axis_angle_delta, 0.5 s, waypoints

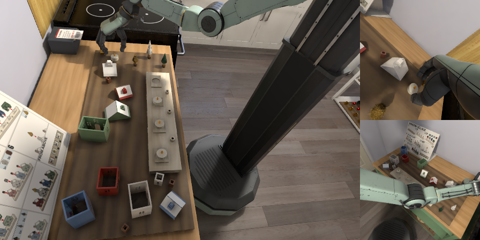R 521 -554 71, 0 0 -100, 98 -22 0, 55, tips 19 19 149, 31 93 150, 8 93 150, -13 49 80. Base. Camera 765 324 695, -41 -47 -78, -86 49 15

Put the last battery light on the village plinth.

position: 0.1 0.1 -3.4; rotation: -0.84 -0.48 -0.25 0.4; gripper: 5.5; thumb: 0.0 0.0 0.0; middle: 0.0 0.0 0.0; ring: 0.0 0.0 -0.1
